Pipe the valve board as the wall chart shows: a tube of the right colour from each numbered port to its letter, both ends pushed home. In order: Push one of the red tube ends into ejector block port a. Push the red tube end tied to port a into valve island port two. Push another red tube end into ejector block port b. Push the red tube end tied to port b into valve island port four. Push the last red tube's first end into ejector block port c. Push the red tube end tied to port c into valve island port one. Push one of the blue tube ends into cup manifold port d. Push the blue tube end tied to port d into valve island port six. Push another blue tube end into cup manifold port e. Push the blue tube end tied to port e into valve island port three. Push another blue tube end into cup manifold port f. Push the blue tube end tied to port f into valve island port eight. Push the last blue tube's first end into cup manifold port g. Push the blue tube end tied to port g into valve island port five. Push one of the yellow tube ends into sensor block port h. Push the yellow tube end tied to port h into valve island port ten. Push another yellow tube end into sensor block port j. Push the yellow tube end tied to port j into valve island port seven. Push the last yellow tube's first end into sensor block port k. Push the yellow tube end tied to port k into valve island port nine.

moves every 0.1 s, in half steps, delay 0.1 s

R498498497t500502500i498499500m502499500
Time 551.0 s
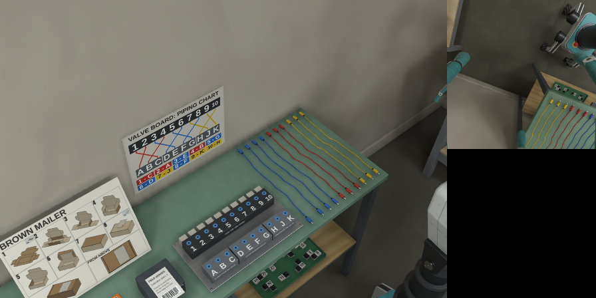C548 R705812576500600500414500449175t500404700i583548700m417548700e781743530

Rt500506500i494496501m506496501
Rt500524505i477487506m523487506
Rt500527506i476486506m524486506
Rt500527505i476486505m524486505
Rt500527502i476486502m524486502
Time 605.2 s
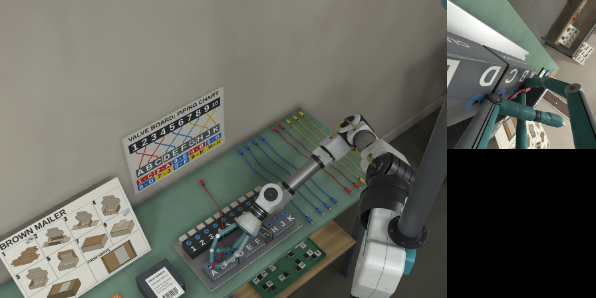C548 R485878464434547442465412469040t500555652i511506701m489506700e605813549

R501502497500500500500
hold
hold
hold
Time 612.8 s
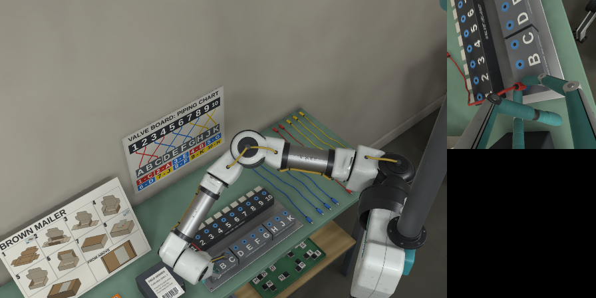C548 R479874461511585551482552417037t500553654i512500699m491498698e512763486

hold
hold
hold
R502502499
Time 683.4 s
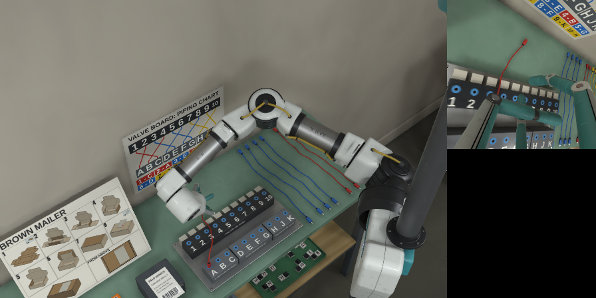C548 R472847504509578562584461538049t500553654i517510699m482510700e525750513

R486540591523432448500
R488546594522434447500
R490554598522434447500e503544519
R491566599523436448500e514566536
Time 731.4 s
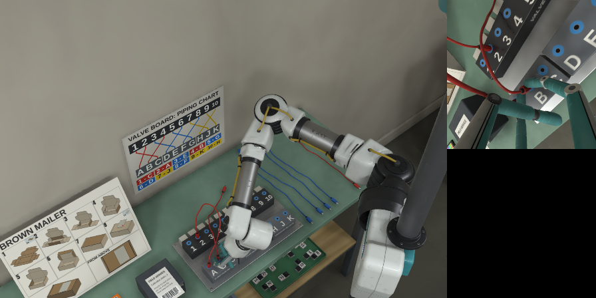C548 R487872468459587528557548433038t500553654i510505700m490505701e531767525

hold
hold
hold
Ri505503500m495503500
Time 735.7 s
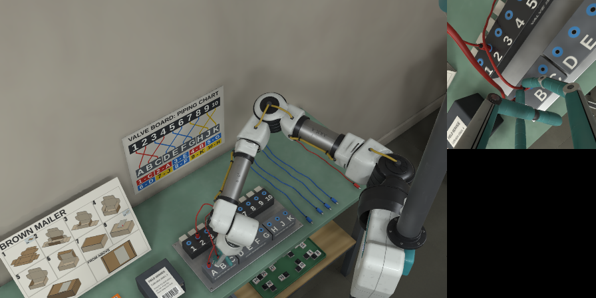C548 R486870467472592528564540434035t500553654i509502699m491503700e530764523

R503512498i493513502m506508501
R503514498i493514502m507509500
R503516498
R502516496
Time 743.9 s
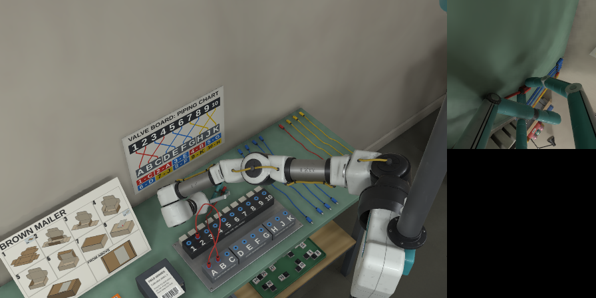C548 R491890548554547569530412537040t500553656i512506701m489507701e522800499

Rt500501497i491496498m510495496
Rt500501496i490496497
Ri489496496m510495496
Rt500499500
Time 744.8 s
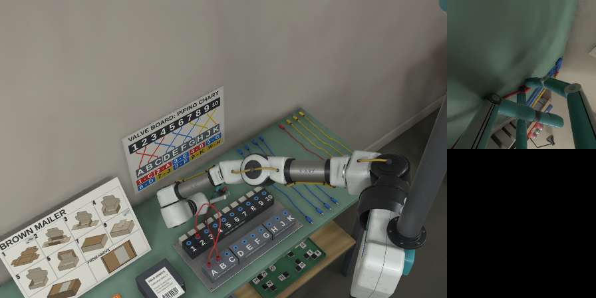C548 R491890548554547569529412537039t500554652i511505700m489505700e522799499

R509404499482474512500t500500502i492499498m508498497
R508386497479464512500i489499497m507499498
R506366494478454510500i487499496m505499499
R503348486483444507500i487500496m505499499
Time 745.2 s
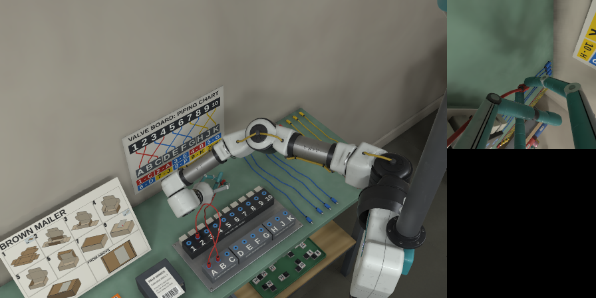C548 R490874548538558572527419551038t500553654i511506701m490502699e530771523

R498338475488436503500i487499496m505499499
R493342461496436501500
R487346444499444498500
R482360426499458498500
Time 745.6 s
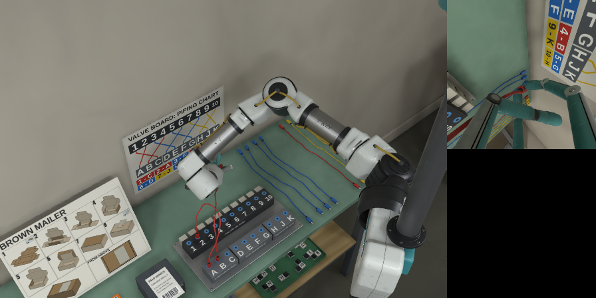C548 R488851546511564576510423563038t500553654i507508700m487500700e539752531

R476376403493472497500
R476408396479480497500
R480452401456484495500
R486496421435486493500
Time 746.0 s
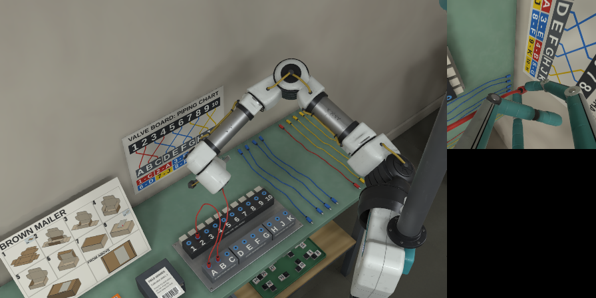C548 R483830532496567574496426567039t500553654i506509700m487499700e543738530

R493528442421486490500
R497546456417486488500
R498554465417486488500
R500560471416486486500
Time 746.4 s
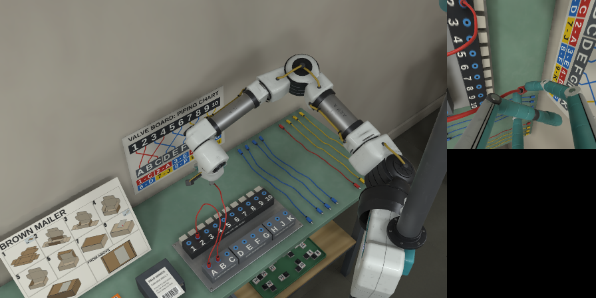C548 R481833518495591541486458590039t500553654i506509700m487499700e553742539

R499568481418486485500
R499574491420488484500
R497582499425488480500e508602516
R497584499434492477500e483596497
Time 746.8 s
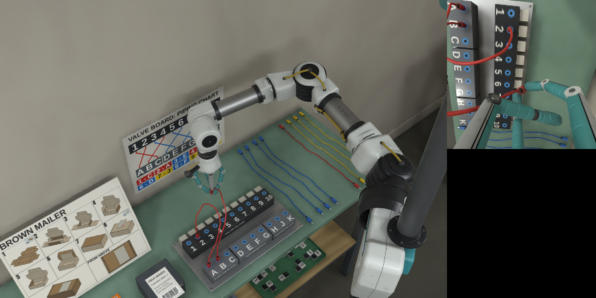C548 R482845511503600495476505597039t500553654i506509700m487499700e560757548

R497584492446494473500e460592479
R501580480462496475500e454580470
R506570470477498484500e465562475
R512556463490498492500
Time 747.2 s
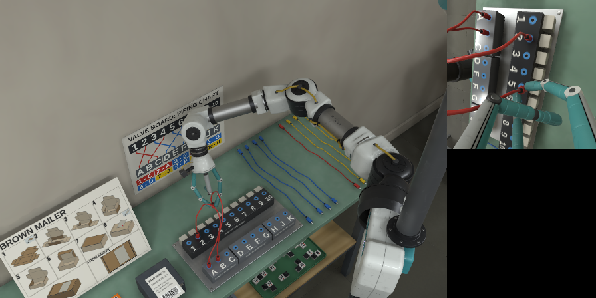C548 R482859508518591462476541588039t500553654i506509700m487499700e555772546

R513544465
R511532473
hold
hold
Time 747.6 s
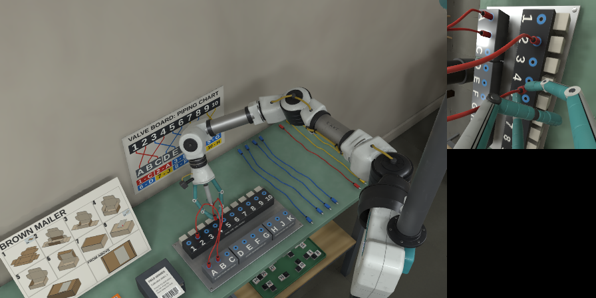C548 R484868502522588458477546586039t500553654i506509700m487499700e553778544

R502498496
hold
hold
hold
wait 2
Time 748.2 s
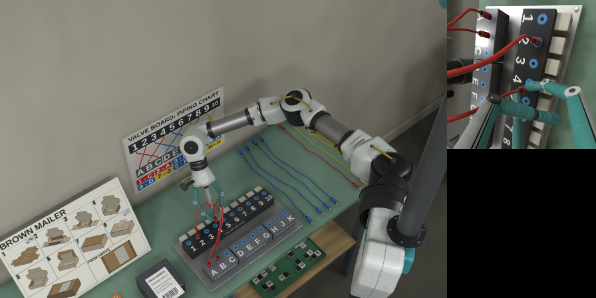C548 R484869502522588458477546586039t500553654i506509700m487499700e553778544

hold
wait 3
R503498498500522500500i502493500
R504498499500546500500m506500499
R506498501500564500500i500492499m505500499
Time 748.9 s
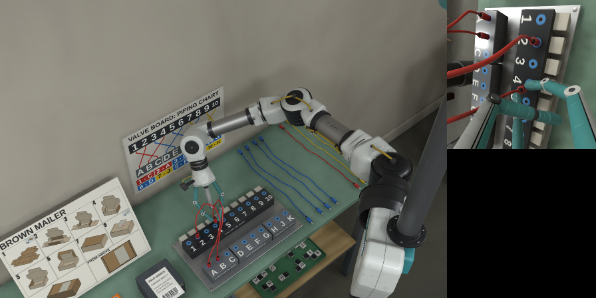C548 R484869502520588457482546587038t500553654i509506700m488499700e554778544

R507496500500568500500i496493497m503499499
R506496498500570500500i493495497
R506496498498566501500i490499497e564490532
R505496497498548501500
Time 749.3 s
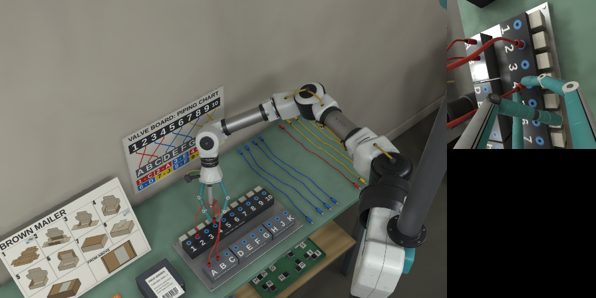C548 R483869502499588453521546586037t500553654i510500699m487499700e568777552

hold
hold
hold
hold
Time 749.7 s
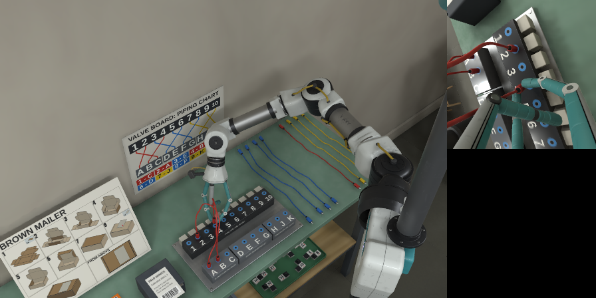C548 R483868502494588453531546583037t500553654i508502699m486499700e571776553

hold
R502502496506500498500
R502506496511500498500
R502508496515500497500
R503506498515500497500
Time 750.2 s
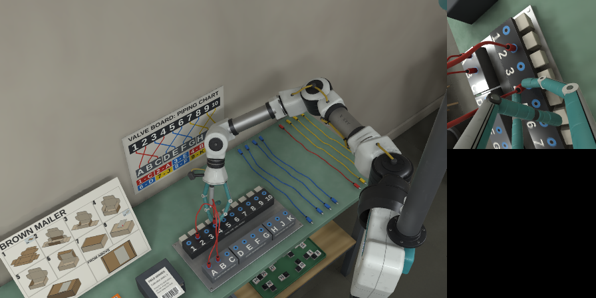C548 R483870502495590456531543585037t500553654i508502699m486499700e570775553

R503506498
R503508498506500498500
R502508496
R501508497
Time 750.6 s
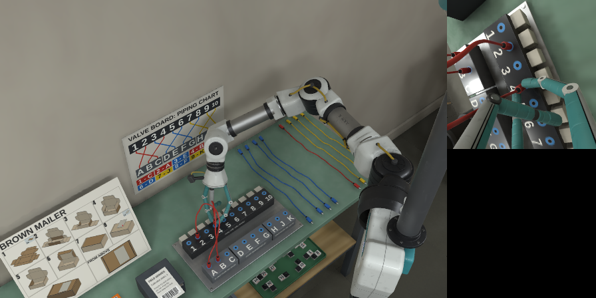C548 R484872502496592461532538587037t500553654i508502699m486499700e568774552

R501506497
R502506499
hold
hold
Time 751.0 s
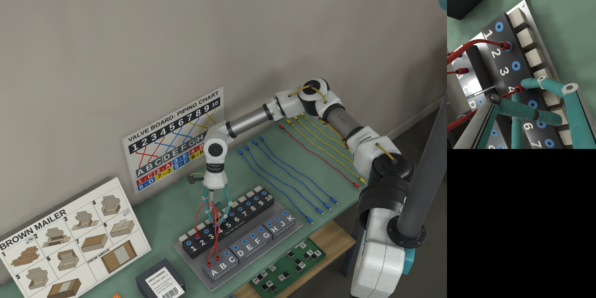C548 R484873502496592461532538587037t500553654i507501699m486498700e568775552

hold
hold
R502498496
Ri500504501
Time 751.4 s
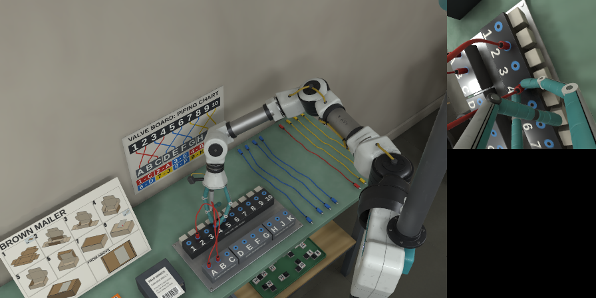C548 R484873502496592461532538587037t500553654i507501699m486498700e568775552

R499498496503500498500i501507501m505500499
R499498496506500494500i500509501m504499499
R499500496i498507500
R499502496i497501500
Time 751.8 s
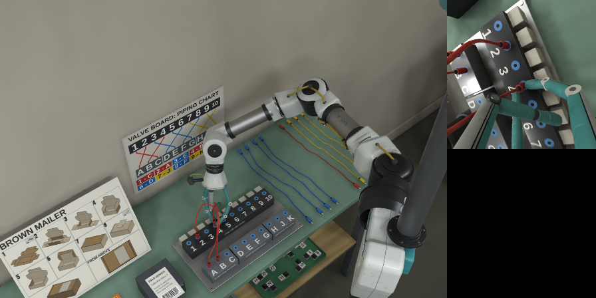C548 R484873502498593463532536588039t500553654i508510700m488497699e567775551

Ri499496499m502499499
Ri500494499
Ri501491499m502499500
Ri501489499m502500500
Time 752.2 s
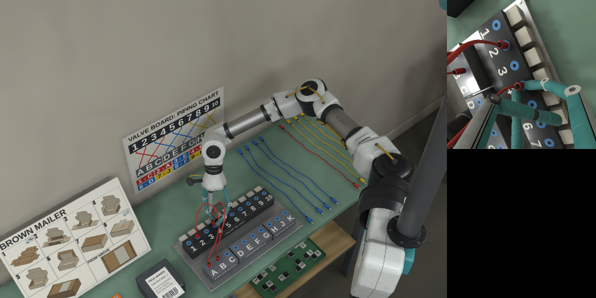C548 R484874502498593463533535588037t500553654i508506700m489496699e566775551

Ri500489499
Ri498493499
Ri496501499
R502500496i495509500
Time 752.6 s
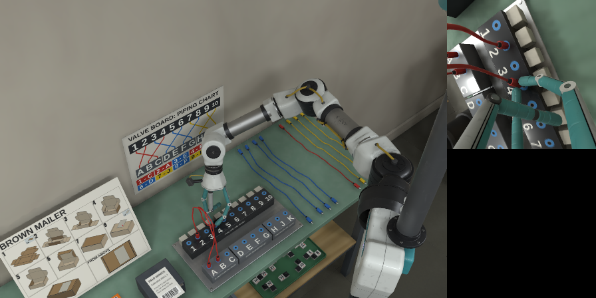C548 R484874502498593463533535588035t500553654i508497699m490496699e566775551

Ri496513500
R503502498i499515501
Ri502503501
Ri503496501
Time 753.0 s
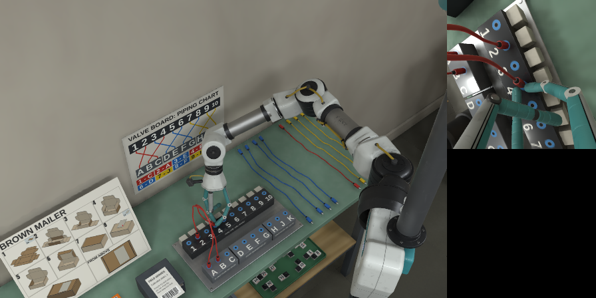C548 R484874502498593463532535588038t500553654i504512699m490496699e566775551

Ri503493500
Ri502493500
Ri500497500
R499496496
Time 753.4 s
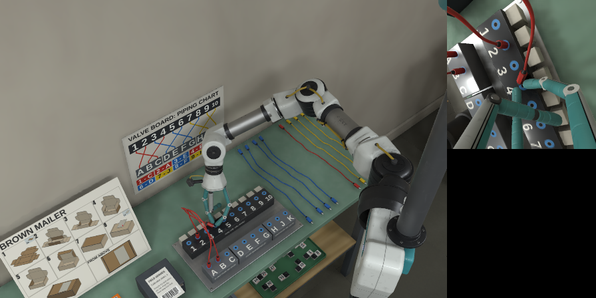C548 R484874502498593463533535588035t500553654i508503700m490496699e566775551

R500494493
hold
hold
hold
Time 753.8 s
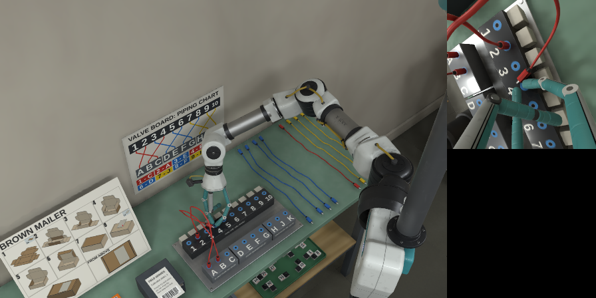C548 R484874502498593463532535588035t500553654i507504700m490496699e566775551

hold
R506484501502502499500
R511470505502506496500
R516464509505522489500
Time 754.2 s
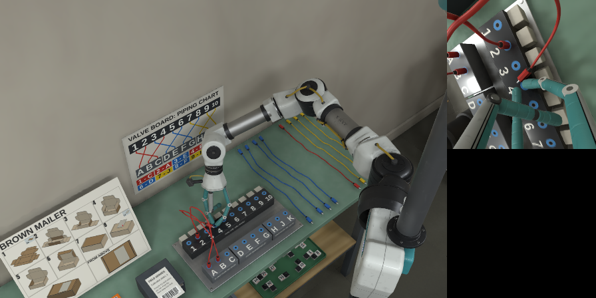C548 R484873502498593464533535588035t500553654i507504700m490496699e566774551

R517468511506538479500
R517476511508554473500
R515482512511564466500
R514484510512568463500
